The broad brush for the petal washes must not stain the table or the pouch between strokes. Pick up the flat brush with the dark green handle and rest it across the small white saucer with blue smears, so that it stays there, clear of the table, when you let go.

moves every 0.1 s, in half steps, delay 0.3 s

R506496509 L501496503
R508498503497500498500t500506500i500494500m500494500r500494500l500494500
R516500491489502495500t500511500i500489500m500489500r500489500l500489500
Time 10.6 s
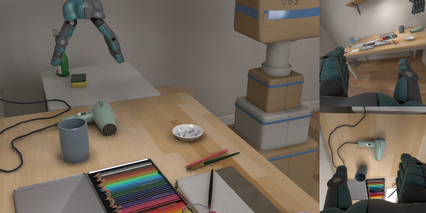C523 R443581544500600500594500534157t500404681i543593684m514593684r486593684l457593684e493513611 L690595517418515444449527582156t500597680i543407683m514407683r486407683l457407683e723593634

R521504476483502493500t500511500i500489500m500489500r500489500l500489500
R524508463476502489500t500510499i500489500m500489500r500489500l500489500
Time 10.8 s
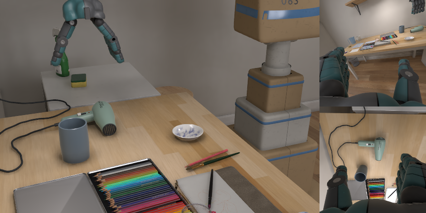C523 R443581544500600500594500534157t500404681i543593684m514593684r486593684l457593684e493513611 L690595517418515444449526582156t500597680i543407683m514407683r486407683l457407683e723593634

R529512450470502484500t500509499i500489500m500489500r500489500l500489500
R531514443467504485500t500510499i500489499m500489499r500489499l500489499
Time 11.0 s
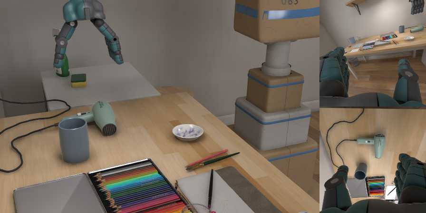C523 R444582541502600496594500533148t500411682i543585684m514585684r486585684l457585684e493513611 L690595517418515444449527582156t500597680i543407683m514407683r486407683l457407683e723593634

R535516441464504486500t500510499i500490499m500490499r500490499l500490499
R536516440464504486500t500510500i500489500m500489500r500489500l500489500
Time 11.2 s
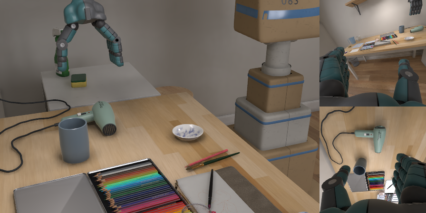C523 R447583535507599486595498532136t500417681i543579684m514579684r486579684l457579684e493515611 L690595517418515444449527582156t500597680i543407683m514407683r486407683l457407683e723593634

R536514440464504486500t500511500i500488500m500488500r500488500l500488500
R540514440462506484500t500511500i500488500m500488500r500488500l500488500
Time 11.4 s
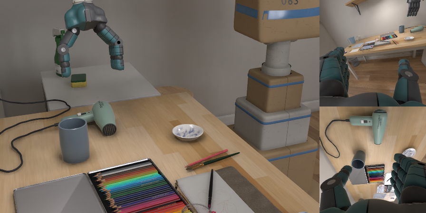C523 R451586526514595471595496531120t500424681i543570683m514570683r486570683l457570683e492517612 L690595517418515444449527582156t500597680i543407683m514407683r486407683l457407683e722593634

R541514443463506487500t500511500i500488500m500488500r500488500l500488500
R543516447463506487500t500511500i500488500m500488500r500488500l500488500
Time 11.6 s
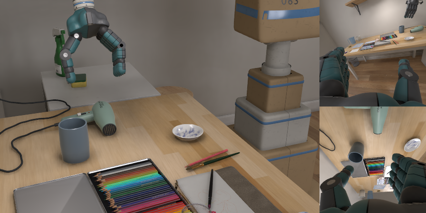C523 R453588520517591462595495530112t500427681i543565684m514565684r486565684l457565684e492519613 L690595517418515444449527582156t500597680i543407683m514407683r486407683l457407683e722593634

R547514447464508486500t500511500i500488500m500488500r500488500l500488500
R551514452464512486500t500511500i500488500m500488500r500488500l500488500
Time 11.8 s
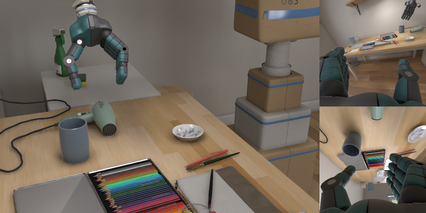C523 R458590511521582448596493529096t500435681i543556684m514556684r486556684l457556684e490522615 L690595517418515444449527582156t500597680i543407683m514407683r486407683l457407683e722593634

R555512457466514487500t500511500i500488500m500488500r500488500l500488500
R555514465467518488500t500511500i500495500m500495500r500495500l500495500
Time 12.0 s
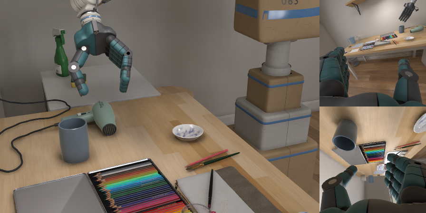C523 R462592506524576439596492528086t500439681i543551684m514551684r486551684l457551684e490524615 L690595517418515444449527582156t500597680i543407683m514407683r486407683l457407683e723593634

R559514470470522487500t500512500i500495500m500495500r500495500l500495500
R562518479474524485500t500512500i500496500m500496500r500496500l500496500
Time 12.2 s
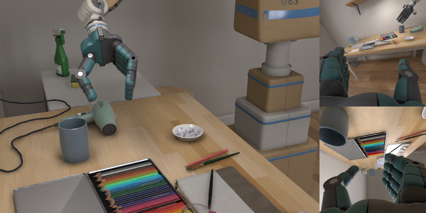C523 R469595498524564427597490523070t500446681i543542684m514542684r486542684l457542684e489527619 L690595517418515444449527582156t500597680i543407683m514407683r486407683l457407683e723593634

R563520489478528486500t500502500i500497500m500497500r500497500l500497500
R562524498486532486500t500508498i500494499m500494499r500494499l500494499
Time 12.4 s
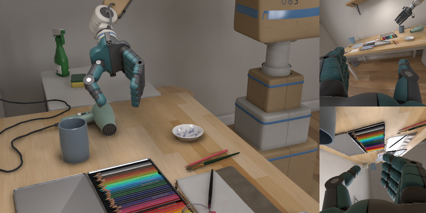C523 R473596495522557421598488518064t500450681i543539684m514539684r486539684l457539684e489528620 L690595517418515444449527582156t500597680i543407683m514407683r486407683l457407683e723593634

R565528507494534487500t500504500i500499500m500499500r500499500l500499500
R567528518502534487500t500508498i500497499m500497499r500497499l500497499
